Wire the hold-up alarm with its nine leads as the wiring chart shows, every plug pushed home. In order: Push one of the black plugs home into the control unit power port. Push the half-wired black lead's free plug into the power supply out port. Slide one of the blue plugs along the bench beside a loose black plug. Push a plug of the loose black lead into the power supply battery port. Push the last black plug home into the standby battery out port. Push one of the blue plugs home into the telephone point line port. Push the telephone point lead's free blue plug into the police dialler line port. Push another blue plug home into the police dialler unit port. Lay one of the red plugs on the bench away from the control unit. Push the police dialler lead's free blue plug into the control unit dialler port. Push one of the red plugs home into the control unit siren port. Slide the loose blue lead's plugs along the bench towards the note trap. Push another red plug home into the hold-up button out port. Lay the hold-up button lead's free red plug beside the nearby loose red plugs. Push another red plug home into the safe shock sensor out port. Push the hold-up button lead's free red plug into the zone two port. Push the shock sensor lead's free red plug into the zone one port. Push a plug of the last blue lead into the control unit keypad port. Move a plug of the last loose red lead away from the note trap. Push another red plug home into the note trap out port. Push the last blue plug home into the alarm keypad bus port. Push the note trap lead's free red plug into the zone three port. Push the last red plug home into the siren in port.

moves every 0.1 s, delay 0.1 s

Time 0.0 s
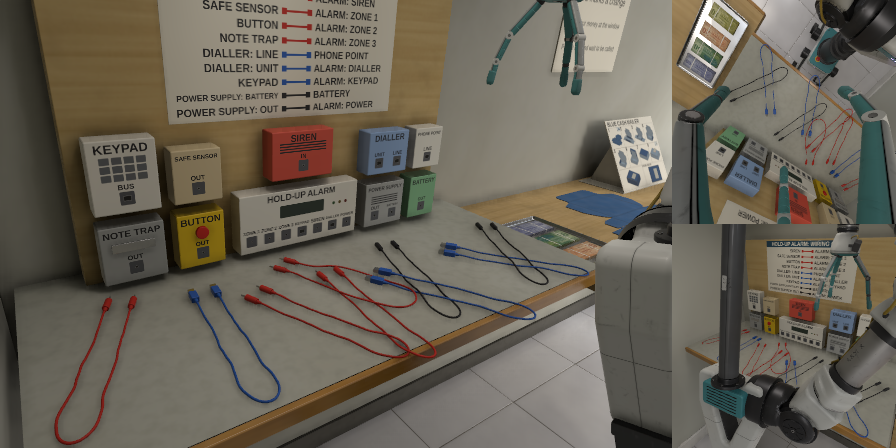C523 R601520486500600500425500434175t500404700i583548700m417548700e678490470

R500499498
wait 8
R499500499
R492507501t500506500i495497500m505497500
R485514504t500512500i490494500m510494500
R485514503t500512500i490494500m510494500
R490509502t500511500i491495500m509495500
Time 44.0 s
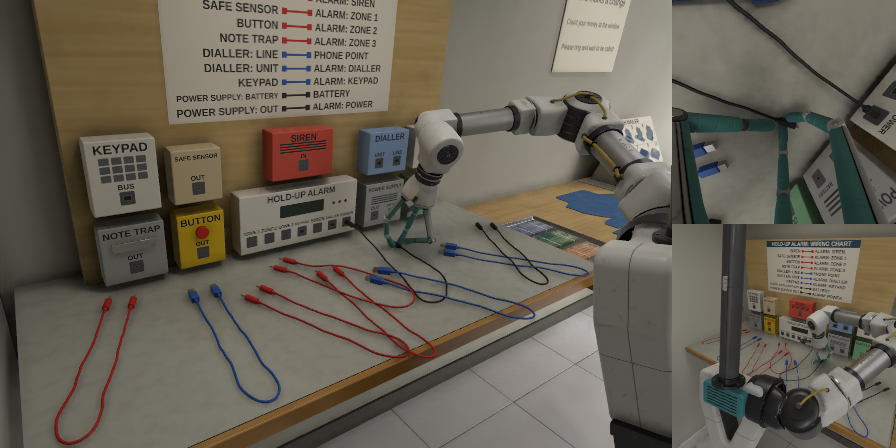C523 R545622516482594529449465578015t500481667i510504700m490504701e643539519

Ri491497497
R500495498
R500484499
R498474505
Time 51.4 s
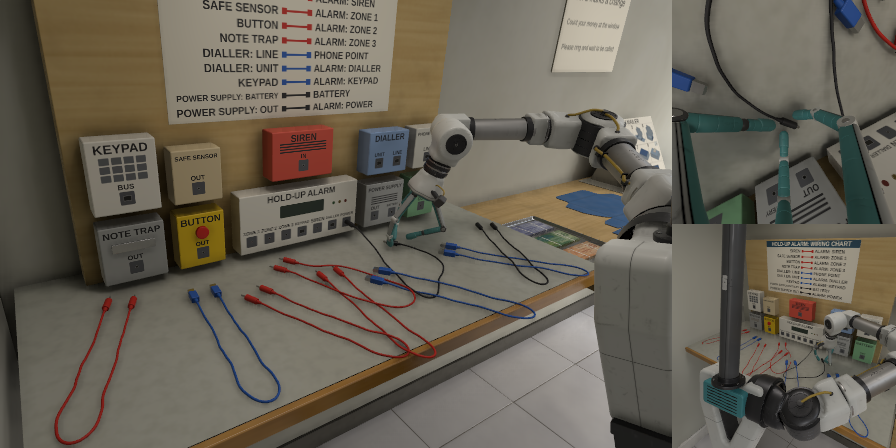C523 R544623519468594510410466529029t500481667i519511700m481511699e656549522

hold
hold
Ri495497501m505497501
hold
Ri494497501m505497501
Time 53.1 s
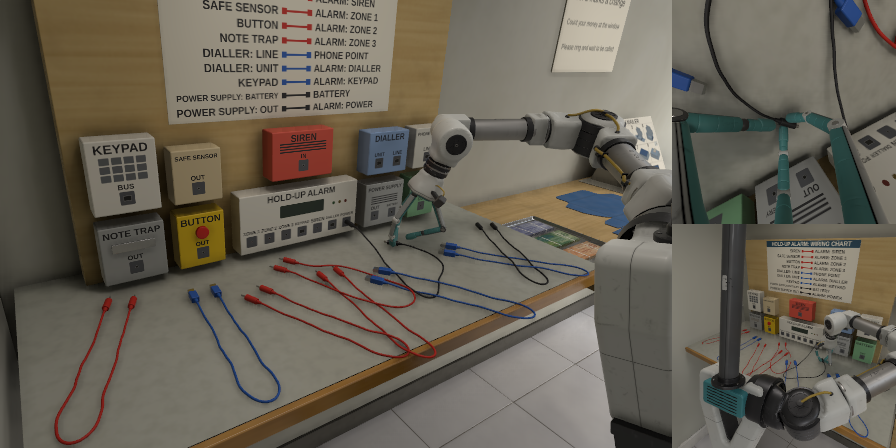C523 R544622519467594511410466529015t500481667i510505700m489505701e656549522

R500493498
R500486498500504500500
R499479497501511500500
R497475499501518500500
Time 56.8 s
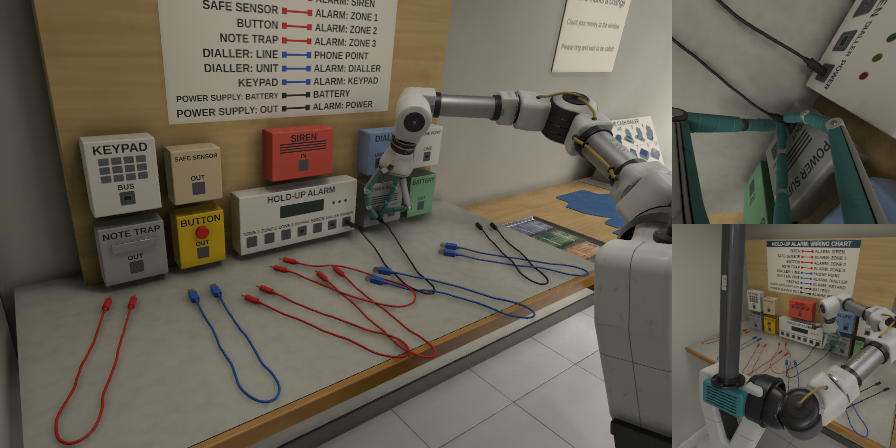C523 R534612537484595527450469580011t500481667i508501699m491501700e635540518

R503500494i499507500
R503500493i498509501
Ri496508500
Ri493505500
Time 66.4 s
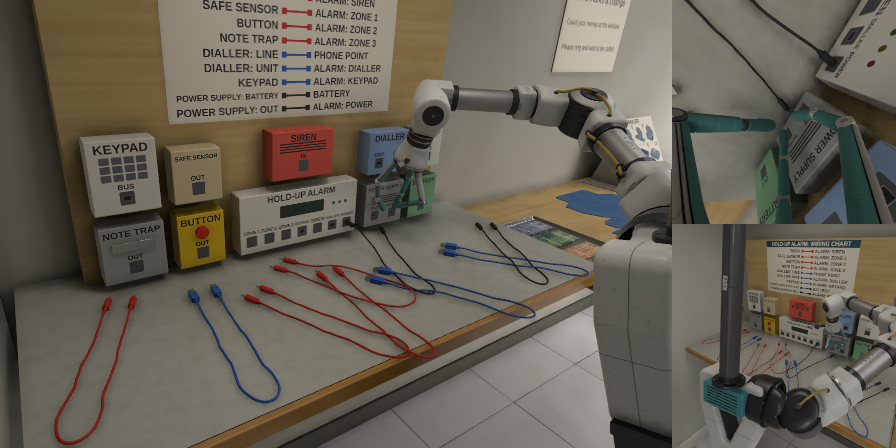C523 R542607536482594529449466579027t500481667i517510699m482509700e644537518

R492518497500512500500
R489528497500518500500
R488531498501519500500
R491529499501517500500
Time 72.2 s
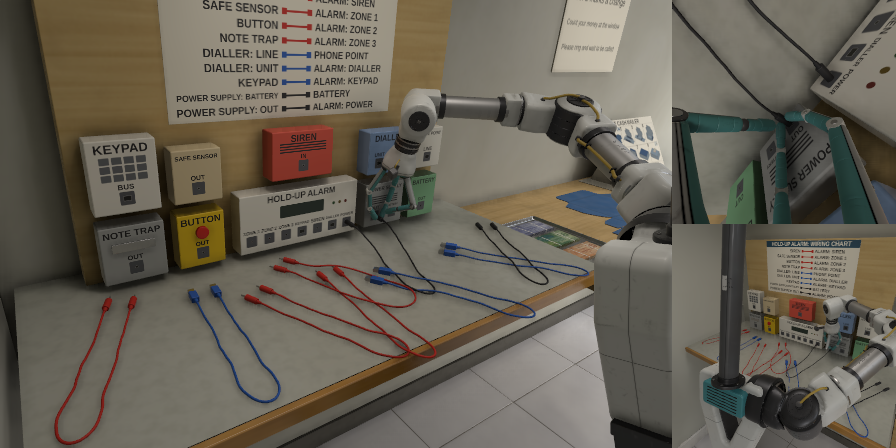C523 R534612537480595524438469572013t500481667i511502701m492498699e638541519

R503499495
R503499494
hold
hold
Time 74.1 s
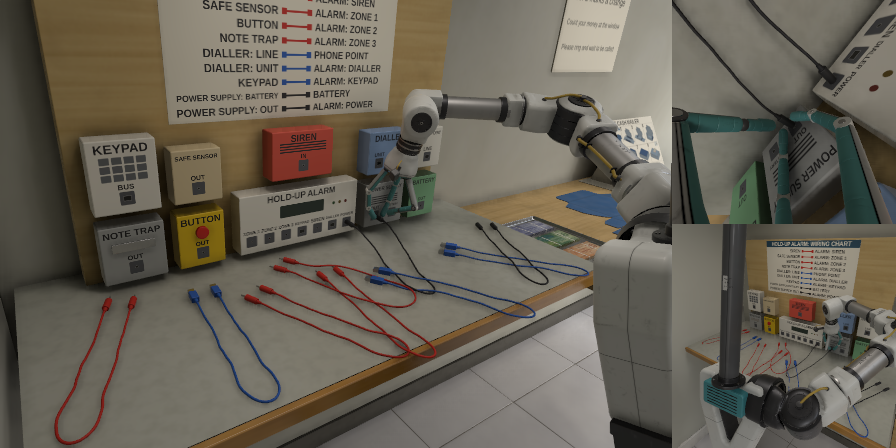C523 R535612536480595524438468572023t500481667i515509699m485509699e639541519

hold
R503501493501503501500
R505503488501507501500
R506504485502510501500
R505503486502510501500
R503502490501507501500
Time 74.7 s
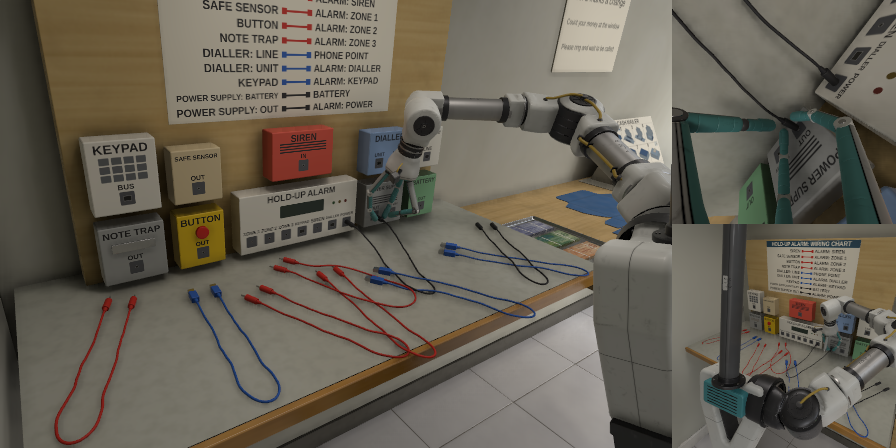C523 R536613533481594527444467576023t500481667i515509699m485509699e640540519

hold
R501499497500502500500
hold
hold
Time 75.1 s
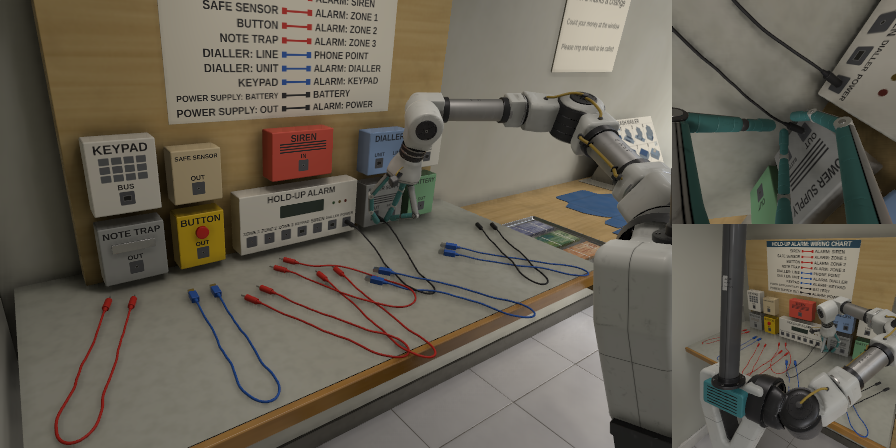C523 R537614532481594528448466578023t500481667i515509699m485509699e640539518

hold
Ri490494498m510494498
hold
Ri490495498m510495498
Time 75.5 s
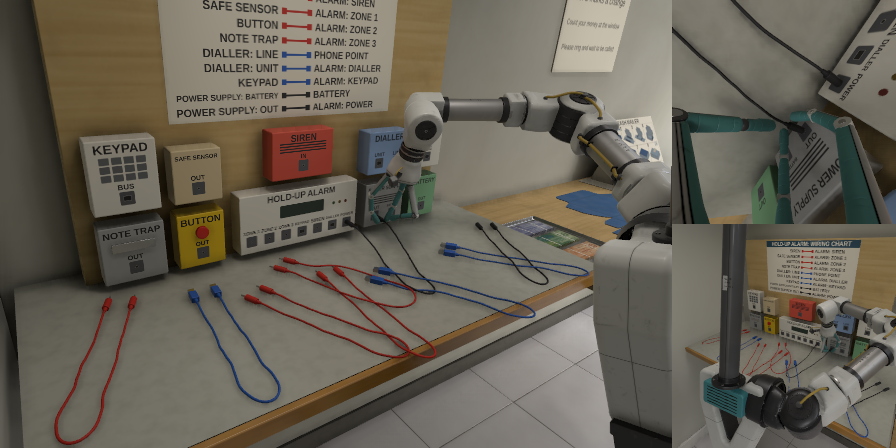C523 R537614532482594529448466578016t500481667i510506699m489506699e639539518

Ri490495497m510495497
Ri489495496m511495496
Ri487494495m513495495
Ri486495495m514496495
Ri486496495
Ri485497495m515498495
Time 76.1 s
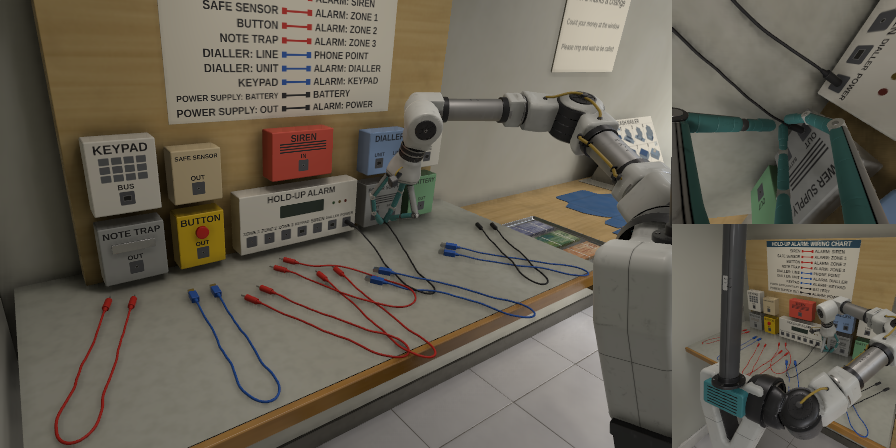C523 R537614532482594529448466578011t500481667i507504698m493504698e639539518

Ri485498494
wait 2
R500497500
R499496503
R497495506
R494495509
R492496511
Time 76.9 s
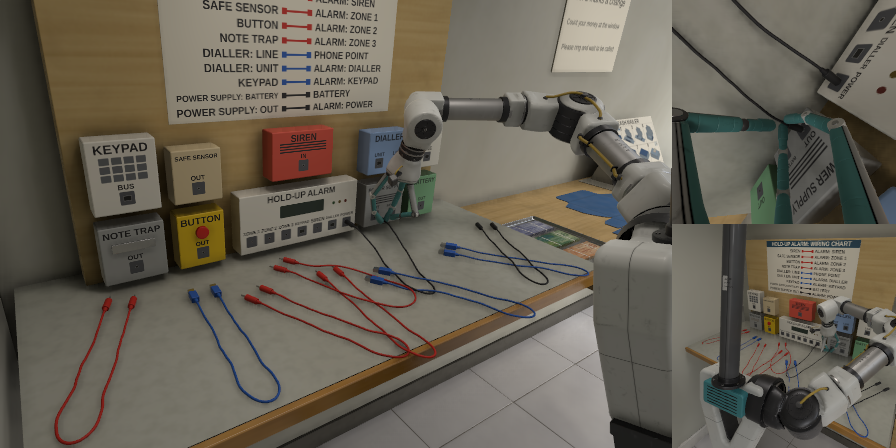C523 R537613533482594528448466578010t500481667i507501697m493501698e639540518

R491496512e494500499
R490497513
R489497513i488506498m511506498
R491499512i490509499m510510499
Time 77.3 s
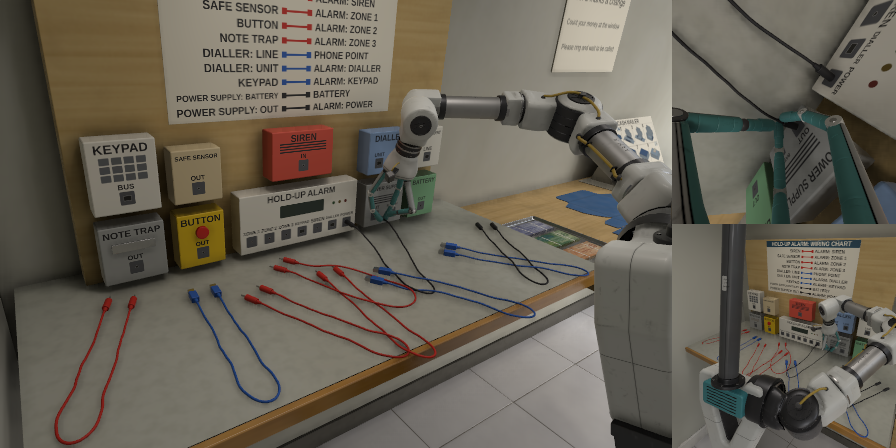C523 R535612536482594528447467578014t500481667i507493695m493492696e637539518

R493500511i491511500m509512500
R496500510i488509498m512510499
R498499509
R498498508
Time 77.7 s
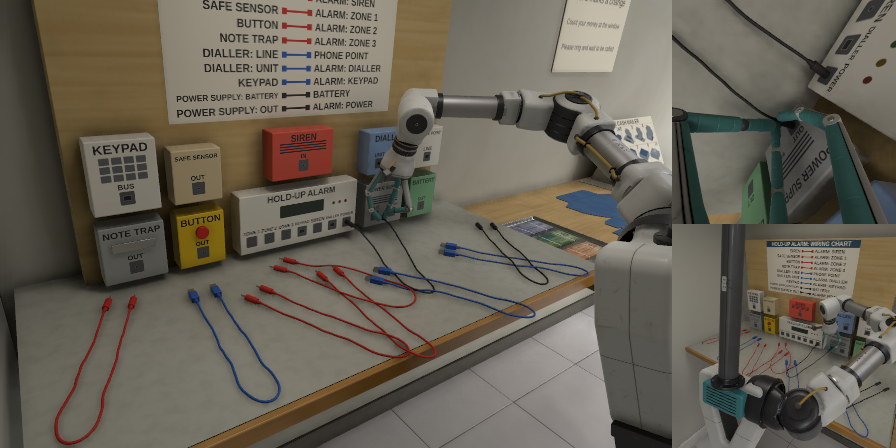C523 R534612537482595528447467579018t500481667i507489694m493488695e636540518

R497497506
R496498505
R496499503
R501500498
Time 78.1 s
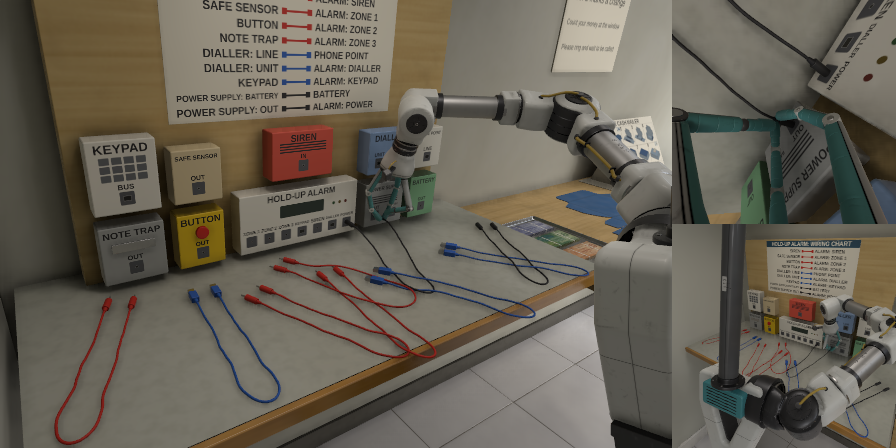C523 R534612537483595528447467579019t500481667i507488694m493488695e636540518

R506501492
R506501492
R504500495
hold
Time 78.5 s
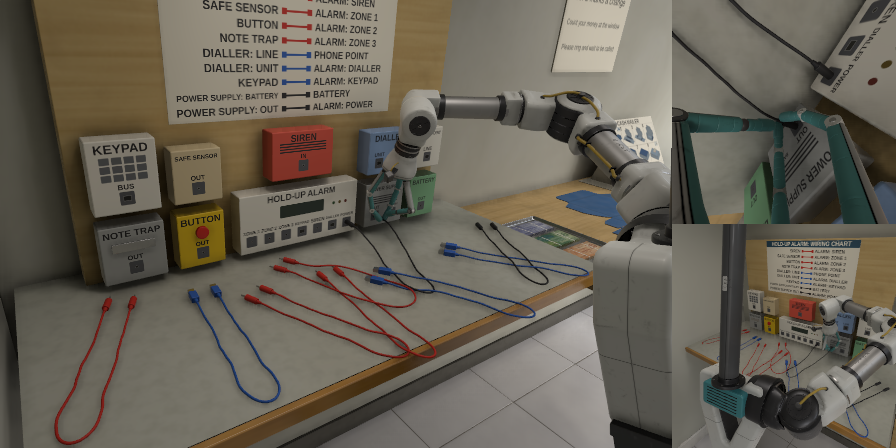C523 R536613535482594528448466578011t500481667i507497696m493497697e638539518

hold
hold
R503499495
R506499491
R507499490
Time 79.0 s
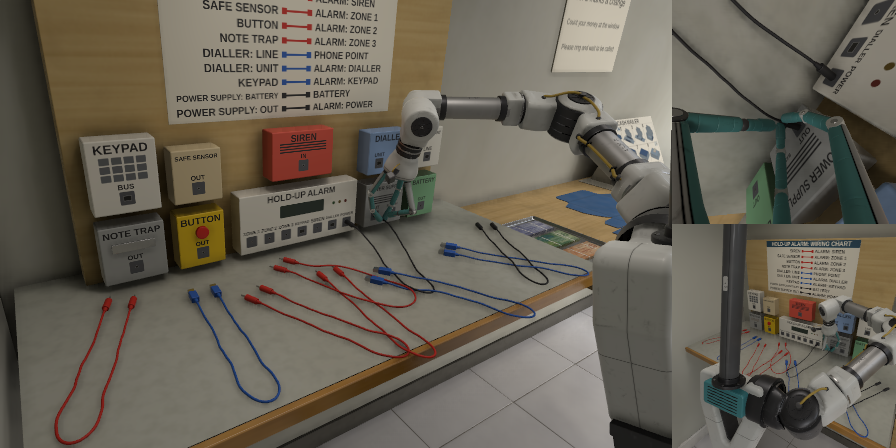C523 R536613535482594528448466578009t500481667i507499697m493499698e639539518

R506498491
Ri489497496m511497496
Ri489497496m510497496
Ri490499497m509499497
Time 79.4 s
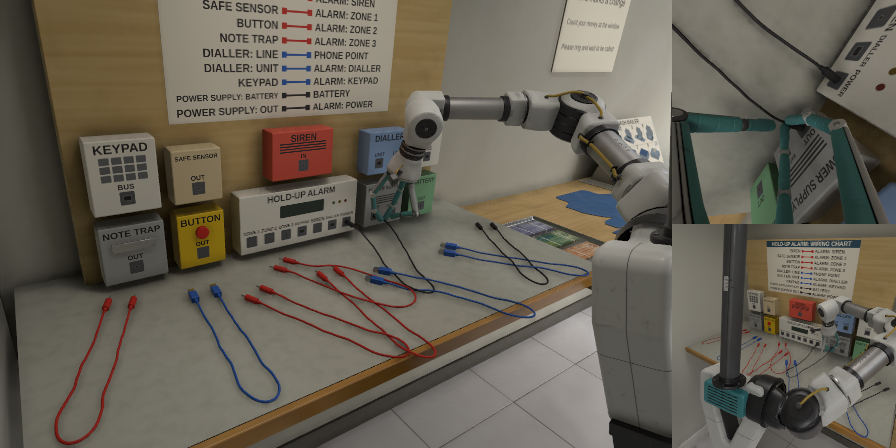C523 R537613533482594529448466578010t500481667i506504698m494505699e640539518

Ri490500497m508500498
Ri491501497m508500498
hold
Ri505503499m495503499
Ri506502499m494502499
Ri506502498
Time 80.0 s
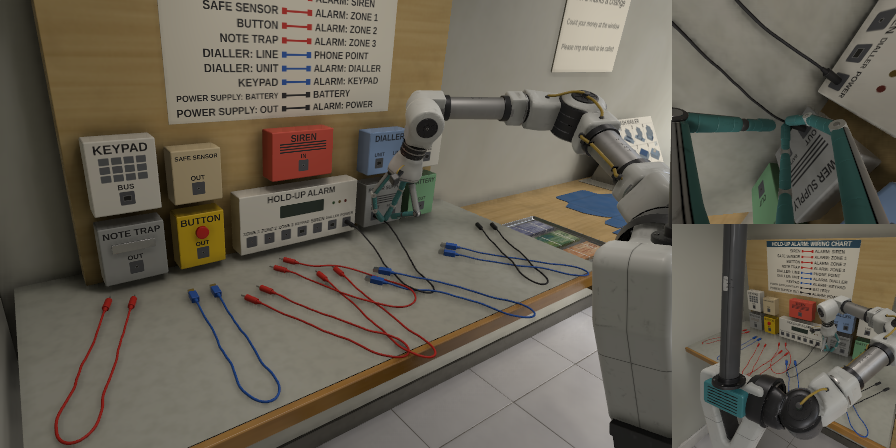C523 R538613532482594529448466578013t500481667i507507697m493507698e640539518

Ri509504501m491503500
Ri506503502m494503501
Ri504502503m495502501
Ri501500502
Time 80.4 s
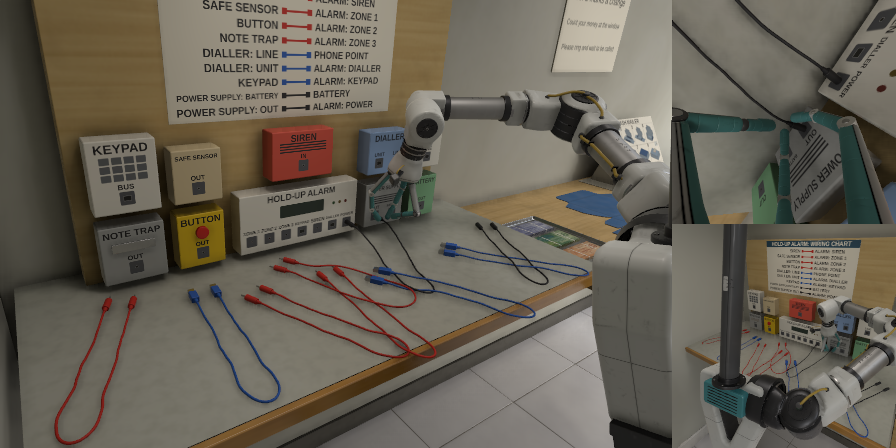C523 R538613532482594529448466578027t500481667i517511698m483511699e640539518

hold
hold
Rm500499501
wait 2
R506488495500497500500
R515478492500493500500
R534475488500487500500
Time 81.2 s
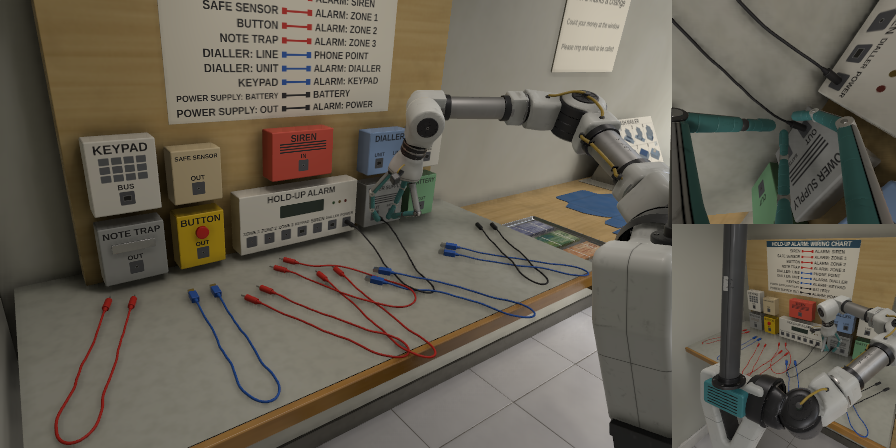C523 R539611532481594528446466577026t500481667i517510699m483510700e642538518

R551481485500482500500e561504504
R565490484500479500500e575511503
R571496483500478500500
R571499483500477500500
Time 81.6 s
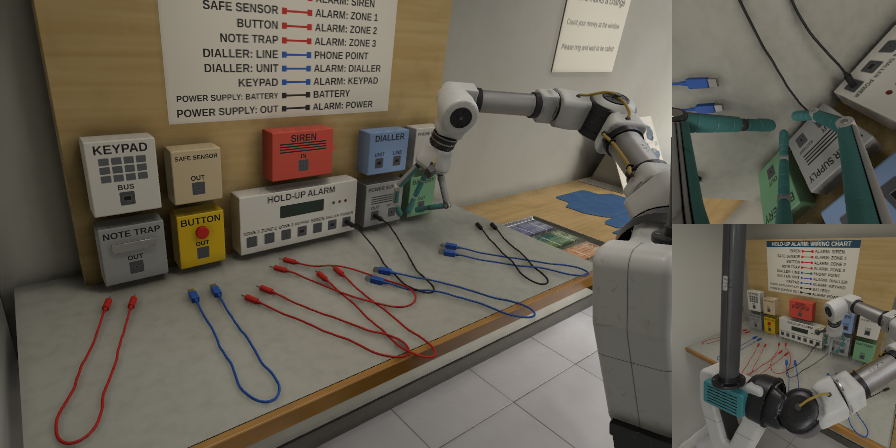C523 R557606526475594524431465564026t500481667i517510699m483510700e664540518

R568501484500477499500
R560501486500476499500
R552501488500477499500
R541500489499481499500
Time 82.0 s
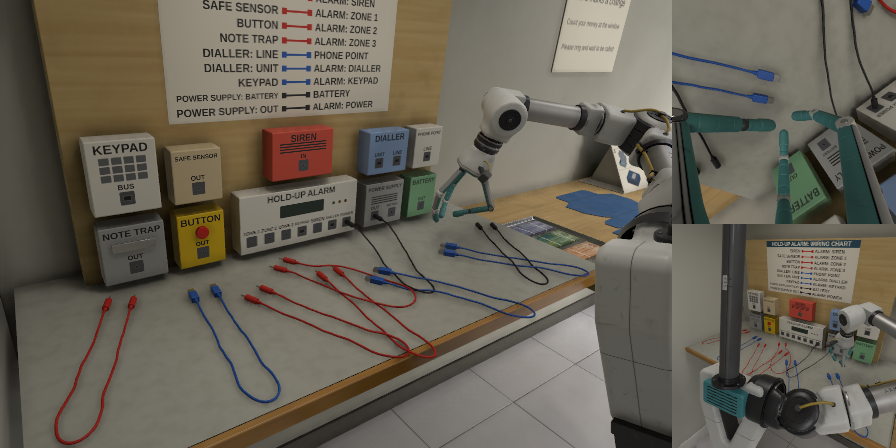C523 R577607521469594517417465543026t500481667i517510699m483510700e687550515

R531499491499486499500
R519499494
R509499496500496499500
hold
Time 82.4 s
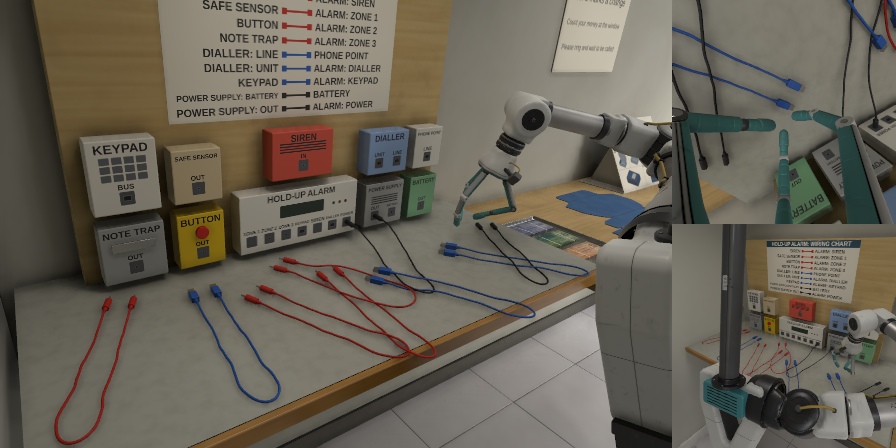C523 R585607519468594513412466533026t500481667i517510699m483510700e695555512

hold
hold
R496510497500499500500
R492523495500498500500e498503501
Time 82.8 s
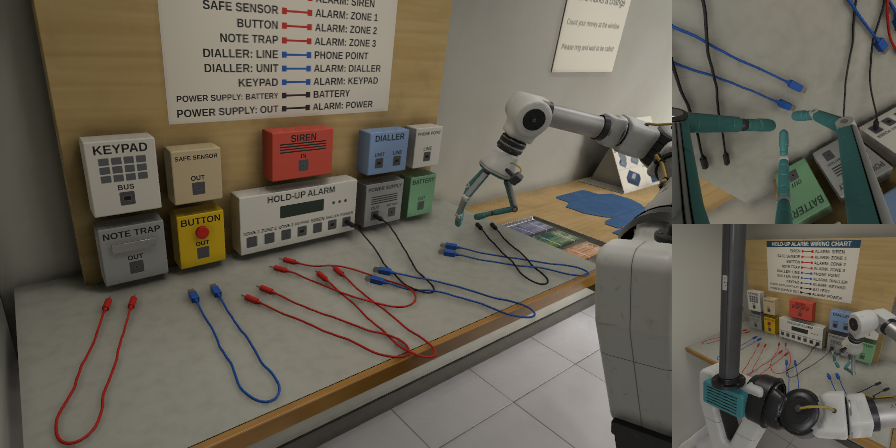C523 R585607518468594512412466533026t500481667i517510699m483510700e695555512

R491534495500497500500
R492537496500496500500
R495531497
R498524499
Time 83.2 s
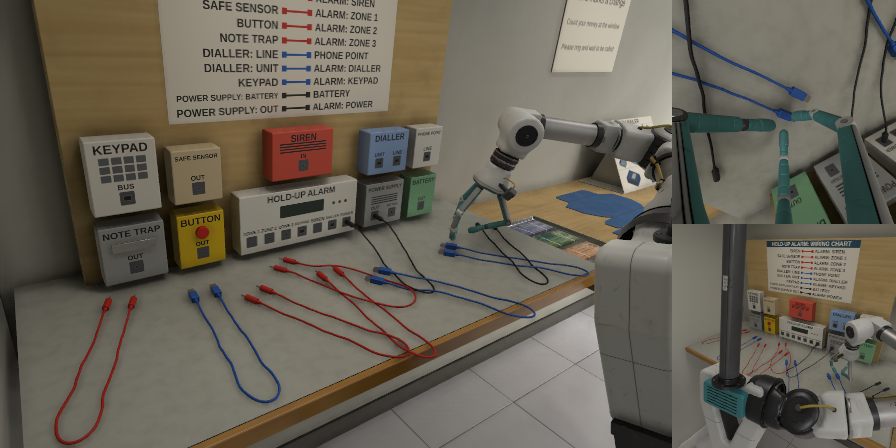C523 R582619517468594511411466529026t500481667i517510699m483510700e694556513

R499514499
hold
hold
hold
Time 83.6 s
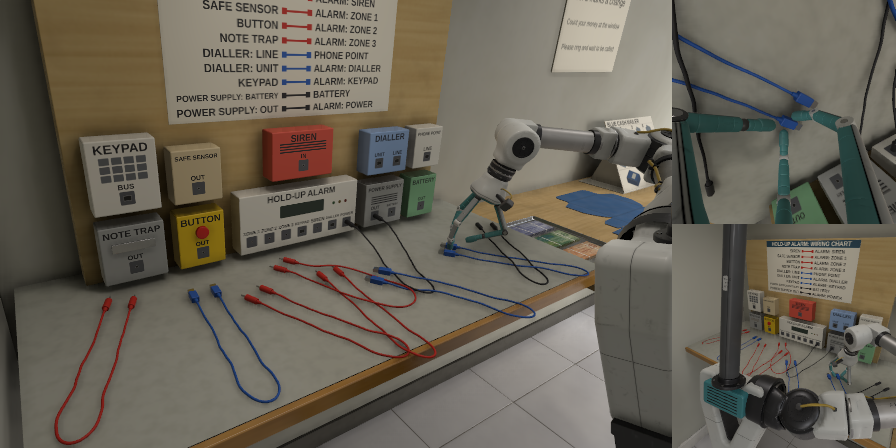C523 R582622518468594511410466529026t500481667i517510699m483510700e694558513

hold
R500499498
R500500497
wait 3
Ri495496501m506497500
hold
